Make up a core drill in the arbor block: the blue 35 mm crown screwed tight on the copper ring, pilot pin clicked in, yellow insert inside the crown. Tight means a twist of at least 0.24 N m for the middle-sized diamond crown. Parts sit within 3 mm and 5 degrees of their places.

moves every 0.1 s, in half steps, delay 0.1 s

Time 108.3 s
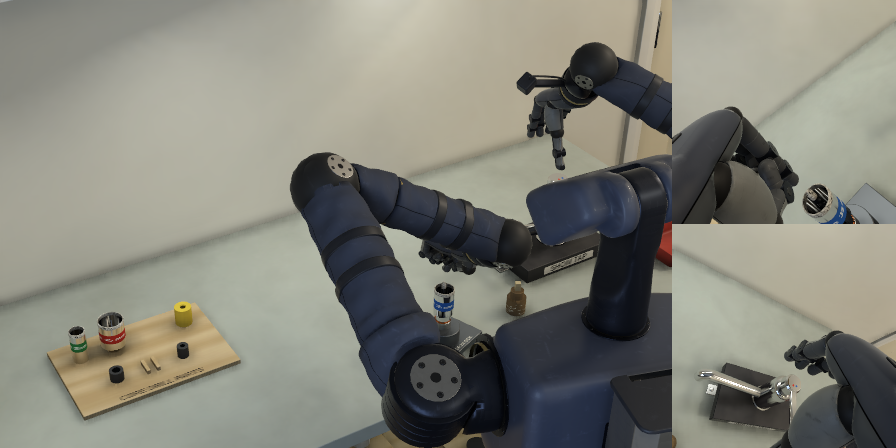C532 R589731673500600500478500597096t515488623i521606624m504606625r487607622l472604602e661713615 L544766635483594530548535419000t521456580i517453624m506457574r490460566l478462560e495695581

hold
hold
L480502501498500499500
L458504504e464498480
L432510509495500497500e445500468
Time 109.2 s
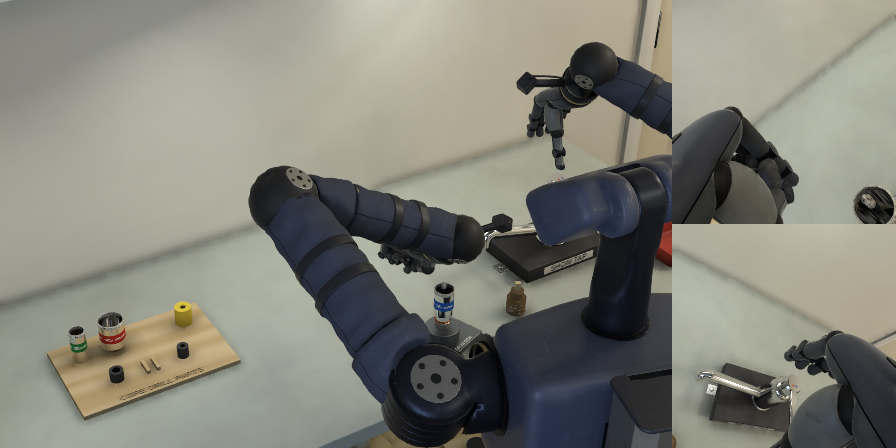C532 R589731673500600500478500597096t515488623i521606624m504606625r487607622l472604602e661713615 L522770638486596524548528417000t521456580i517453624m506457574r490460566l478462560e475697569

L399516515493500496500e430532443
L399514515493502496500e432540441
L394516514491502496500
L394516514491502496500e452536448
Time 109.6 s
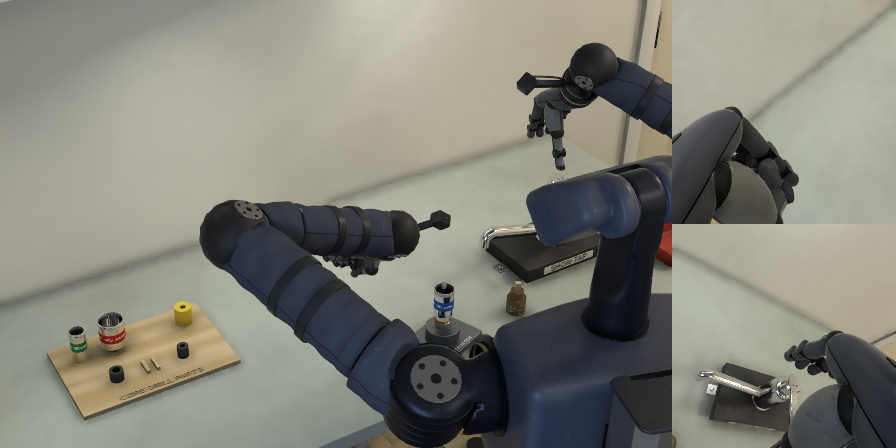C532 R589731673500600500478500598096t515488623i521606624m504606625r487607622l472604602e661713615 L503773641489597520548523415000t521456580i517453624m506457574r490460566l478462560e463703560

L396516513490502494500e457542451
L396516513492500494500e467532457
L396516513493500496500e477520465
L397516515493502496500e486514477
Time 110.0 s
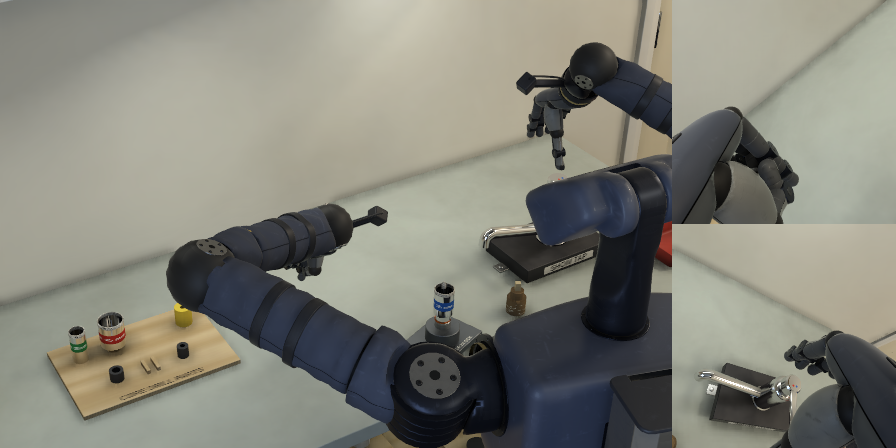C532 R589731673500600500478500597096t515488623i521606624m504606625r487607622l472604602e661713615 L477777644493599512548514413000t521456580i517453624m506457574r490460566l478462560e453711548

L397516515493502496500e490514486
L395516516493502496500e494512493
L394518514493502496500
L401516514493500498500
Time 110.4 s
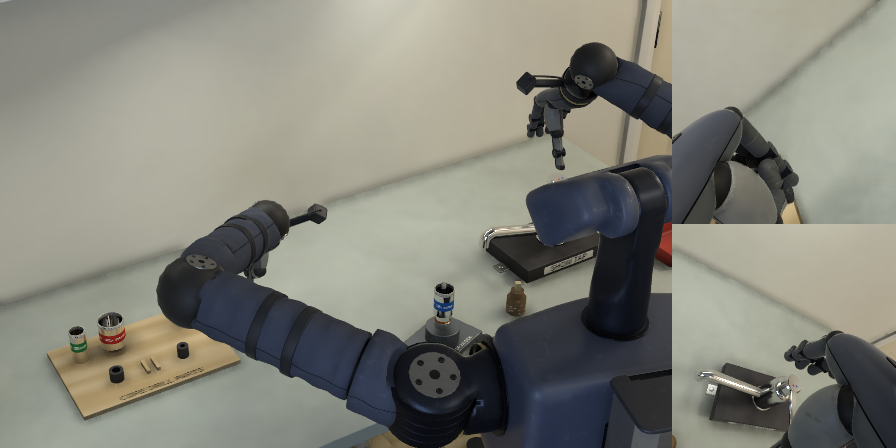C532 R589731673500600500478500597096t515488623i521606624m504606625r487607622l472604602e661713615 L455781647497600506547506412000t521456580i517453624m506457574r490460566l478462560e452714546

L409516514493500498500
L423512513495502497500
L436508509
L454504505498500500500
